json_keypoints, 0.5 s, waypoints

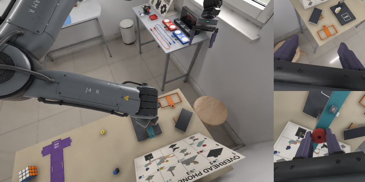R 314 -419 235, 1 0 -100, 7 100 0, 32. L 374 82 335, 15 -71 -69, -98 -21 0, 94. Base. Camera 407 -561 818, -34 39 -86, 85 51 -10
{"right": {"points": [313.1, -418.8, 355.5, 312.0, -445.2, 235.5, 315.6, -393.0, 235.4]}, "left": {"points": [355.7, 167.4, 417.0, 318.2, 70.4, 334.4, 429.7, 93.9, 334.8]}, "base": [0.0, 0.0, 0.000]}

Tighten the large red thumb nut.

{"right": {"points": [312.7, -418.4, 354.4, 298.1, -446.2, 234.5, 327.3, -391.0, 234.4]}, "left": {"points": [355.3, 167.4, 416.8, 317.7, 70.3, 334.2, 429.3, 93.9, 334.5]}, "base": [-0.1, -0.2, 0.000]}
